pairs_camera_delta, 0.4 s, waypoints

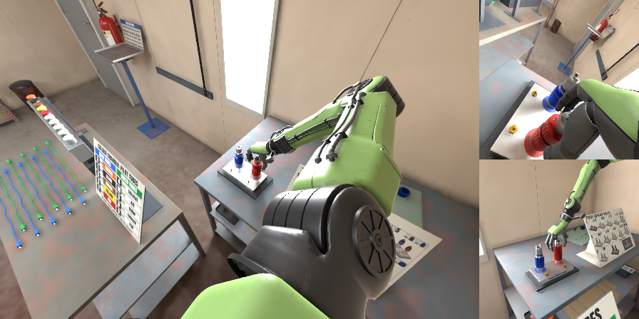R 79 16 843, 0 65 76, -71 -54 46, 61, tips 15 9 124, 24 85 125, 6 85 125, -10 40 66. Base. Head -52 50. Camera 1629, 0 -64 -77

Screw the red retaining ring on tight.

position x=-1 y=-2 z=-4 rotation rx=+6.6 ry=-14.6 rz=-21.8 grip=-1 thumb thumb_x=+0 thumb_y=+0 thumb_z=+0 index index_x=+0 index_y=+0 index_z=+0 middle middle_x=+0 middle_y=+0 middle_z=+0 ring ring_x=+0 ring_y=+0 ring_z=+0 | base forward=+0 left=+0 turn_left=+0.0
